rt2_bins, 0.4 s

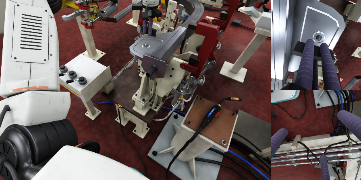R 444 -343 1103, 0 0 -100, 80 60 0, 116. L 690 364 1043, -1 0 -100, -50 87 0, 18. Camera 117 42 1436, 49 34 -80, 57 -82 0

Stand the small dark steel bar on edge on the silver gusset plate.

0 128 128 128 128 128 128 0 160 133 92 128 128 128 255
